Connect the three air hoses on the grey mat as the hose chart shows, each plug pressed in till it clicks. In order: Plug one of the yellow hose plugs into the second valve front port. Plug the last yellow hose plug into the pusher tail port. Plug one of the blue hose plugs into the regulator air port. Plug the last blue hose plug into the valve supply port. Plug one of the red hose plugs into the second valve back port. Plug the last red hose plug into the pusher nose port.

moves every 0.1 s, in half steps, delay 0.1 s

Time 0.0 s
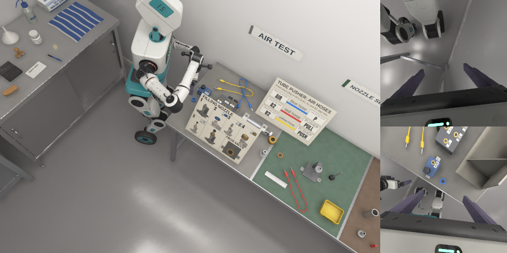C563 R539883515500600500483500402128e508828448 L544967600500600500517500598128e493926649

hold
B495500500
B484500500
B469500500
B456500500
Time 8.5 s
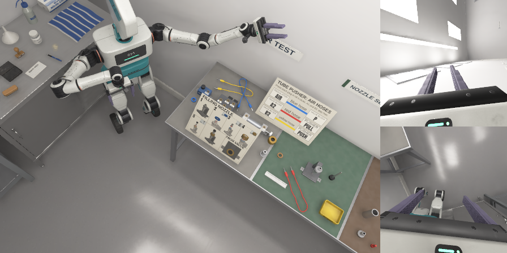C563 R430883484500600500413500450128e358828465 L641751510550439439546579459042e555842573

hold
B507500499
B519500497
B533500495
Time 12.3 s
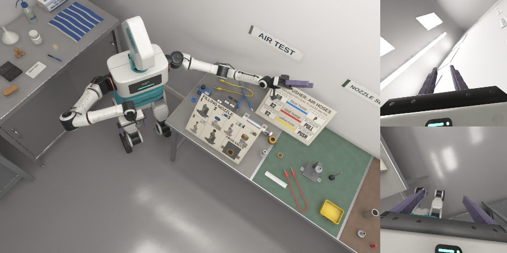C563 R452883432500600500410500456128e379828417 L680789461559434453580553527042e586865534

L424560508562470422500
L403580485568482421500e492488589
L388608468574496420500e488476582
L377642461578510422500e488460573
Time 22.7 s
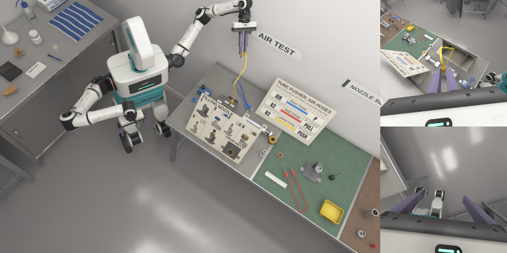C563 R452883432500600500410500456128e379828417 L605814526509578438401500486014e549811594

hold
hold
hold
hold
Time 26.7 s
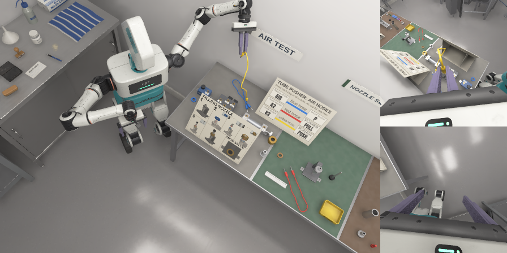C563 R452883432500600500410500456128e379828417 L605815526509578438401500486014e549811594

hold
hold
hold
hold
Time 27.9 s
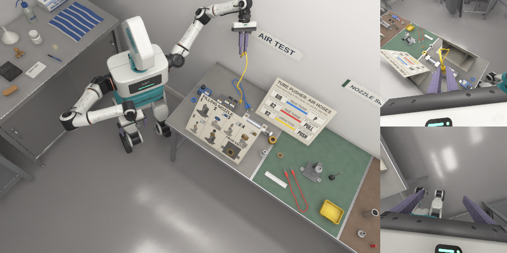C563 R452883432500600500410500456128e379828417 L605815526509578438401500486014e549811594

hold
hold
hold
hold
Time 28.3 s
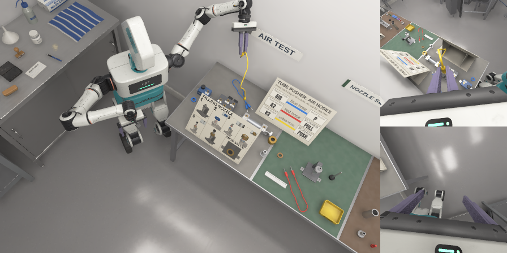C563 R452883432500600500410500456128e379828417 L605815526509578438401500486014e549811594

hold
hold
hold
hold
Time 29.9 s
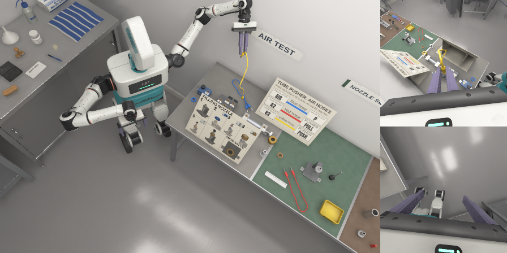C563 R452883432500600500410500456128e379828417 L605815526509578438401500486014e549811594

hold
hold
hold
hold
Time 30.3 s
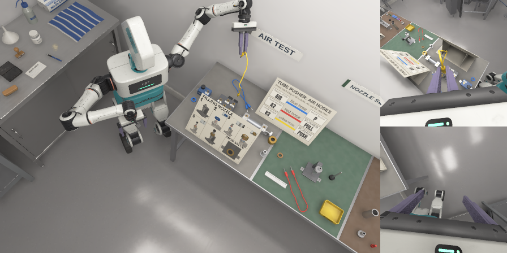C563 R452883432500600500410500456128e379828417 L605815526509578438401500486014e549811594

hold
hold
hold
hold
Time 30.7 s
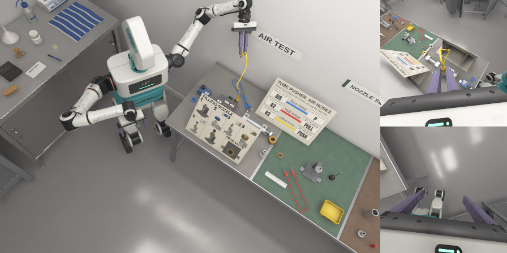C563 R452883432500600500410500456128e379828417 L605815526509578438401500486014e549811594

hold
hold
hold
hold
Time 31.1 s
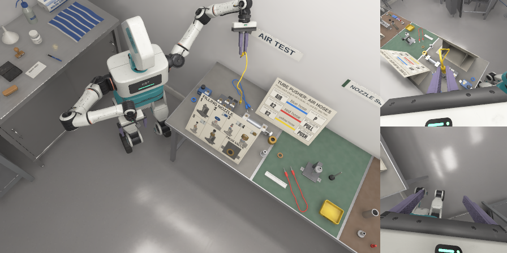C563 R452883432500600500410500456128e379828417 L605815526509578438401500486014e549811594

hold
hold
hold
hold
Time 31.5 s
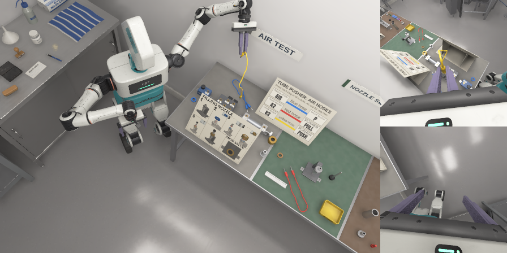C563 R452883432500600500410500456128e379828417 L605815526509578438401500486014e549811594

hold
hold
hold
hold
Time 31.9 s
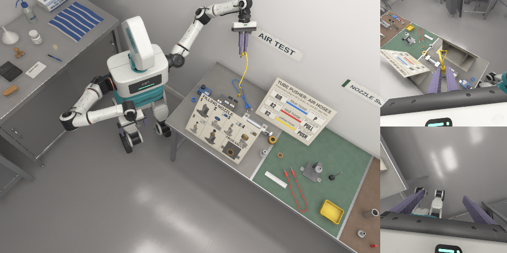C563 R452883432500600500410500456128e379828417 L605815526509578438401500486014e549811594

hold
hold
hold
hold
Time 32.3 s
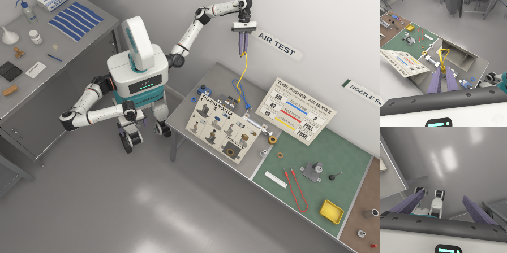C563 R452883432500600500410500456128e379828417 L605815526509578438401500486014e549811594

hold
hold
hold
hold
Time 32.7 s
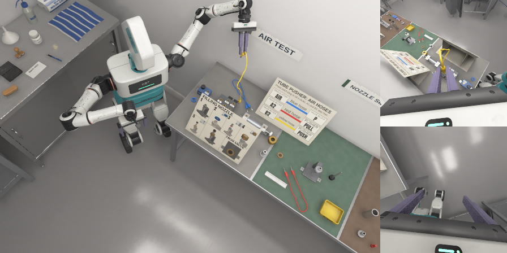C563 R452883432500600500410500456128e379828417 L605815526509578438401500486014e549811594

hold
hold
hold
hold
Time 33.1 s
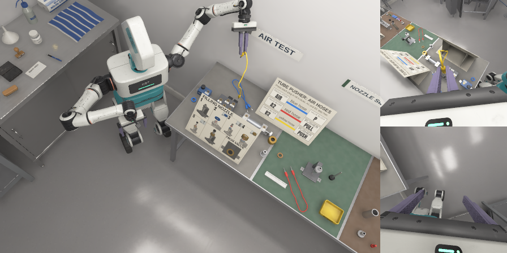C563 R452883432500600500410500456128e379828417 L605815526509578438401500486014e549811594

hold
hold
hold
hold
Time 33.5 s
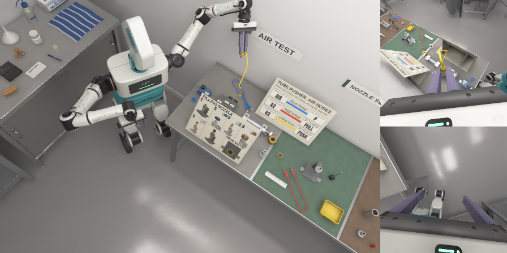C563 R452883432500600500410500456128e379828417 L605815526509578438401500486014e549811594

hold
hold
hold
hold
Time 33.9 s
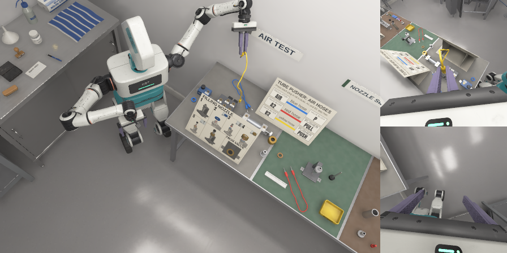C563 R452883432500600500410500456128e379828417 L605815526509578438401500486014e549811594

hold
hold
hold
hold
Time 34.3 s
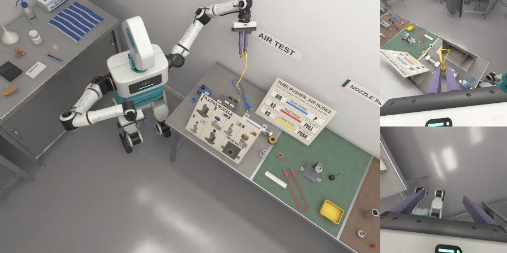C563 R452883432500600500410500456128e379828417 L605815526509578438401500486014e549811594

hold
hold
hold
hold
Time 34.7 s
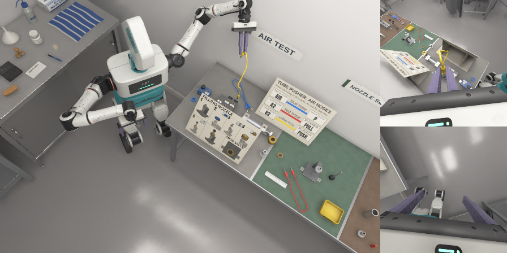C563 R452883432500600500410500456128e379828417 L605815526509578438401500486014e549811594

hold
hold
hold
hold
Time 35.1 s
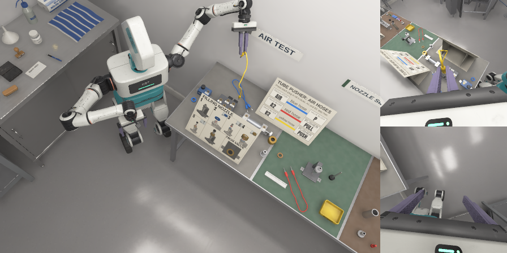C563 R452883432500600500410500456128e379828417 L605815526509578438401500486014e549811594

hold
hold
hold
hold
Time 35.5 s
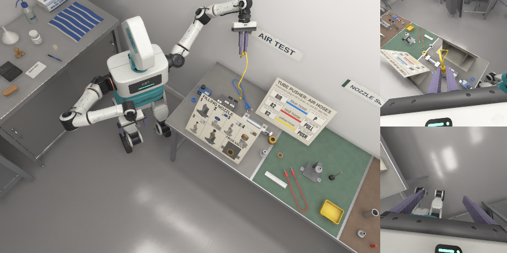C563 R452883432500600500410500456128e379828417 L605815526509578438401500486014e549811594

hold
hold
hold
hold
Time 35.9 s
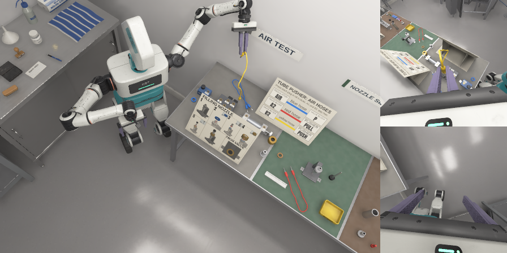C563 R452883432500600500410500456128e379828417 L605815526509578438401500486014e549811594

hold
L513524490
L527552478
L542576468497500499500
L549586464495500498500e525542509
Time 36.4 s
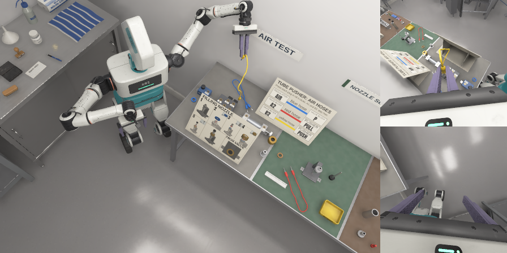C563 R452883432500600500410500456128e379828417 L609822523509578438401500486014e552816595

L553592464493500499500
L554592465493498499500
L553594464492498498500
L549594464491498496500
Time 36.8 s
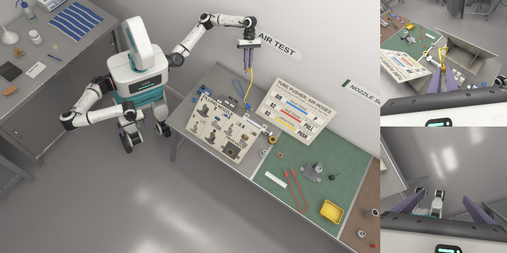C563 R452883432500600500410500456128e379828417 L619840516509575434401500486014e557824596

L537598463489498497500
L522600465487500498500
L496600463487500498500
L469598465489498497500
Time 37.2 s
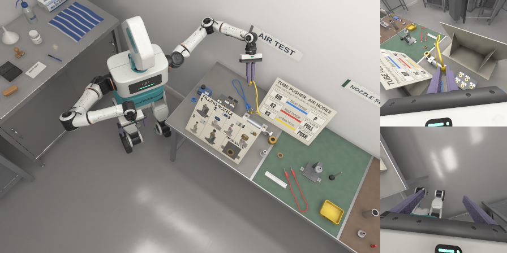C563 R452883432500600500410500456128e379828417 L627862507511569428401500485014e560834597

L449592466490498499500
L439586468493500499500
L434584468495500498500
L432580469495500498500
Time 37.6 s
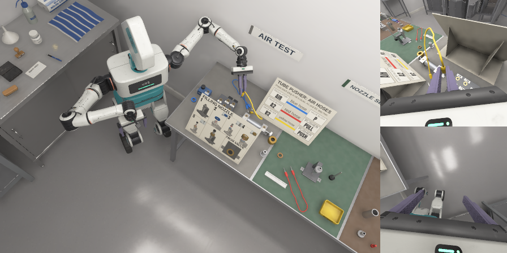C563 R452883432500600500410500456128e379828417 L618882499512563423401500485014e555837603

L443562475
L459544484
L477524492
hold
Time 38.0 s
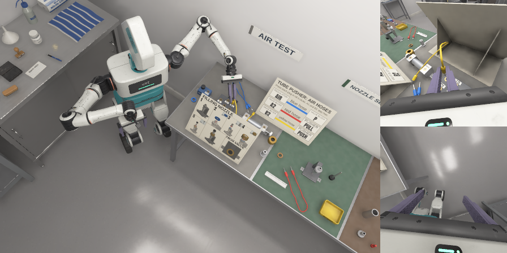C563 R452883432500600500410500456128e379828417 L605897494513561422401501484014e552837604

hold
hold
hold
hold
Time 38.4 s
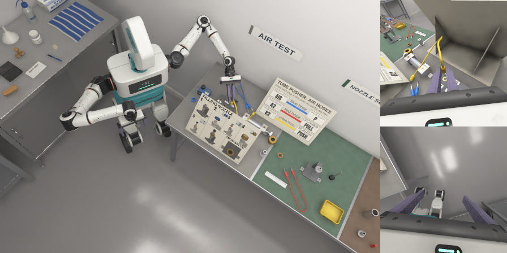C563 R452883432500600500410500456128e379828417 L604898494513561422401501485014e552837604

hold
hold
hold
hold
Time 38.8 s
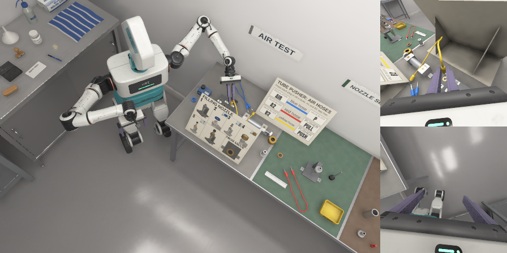C563 R452883432500600500410500456128e379828417 L604897493513561422401501485014e552837604

hold
hold
L503512501498500501500
L504522500
L506526499498498501500
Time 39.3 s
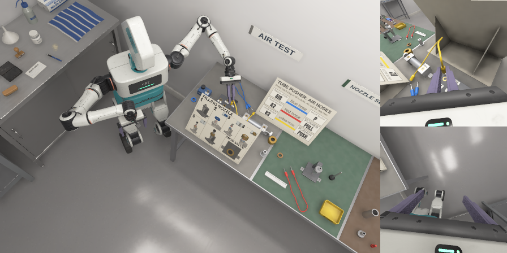C563 R452883432500600500410500456128e379828417 L605899493512561422401500485014e553838604

L505526502498498501500
L503522501
L502520499
L500516500
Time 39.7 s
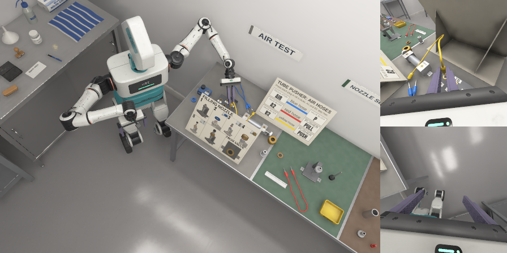C563 R452883432500600500410500456128e379828417 L605904493512560421401499484014e554841604

L500512500
L500512500
L500512500
L500514500497500499500
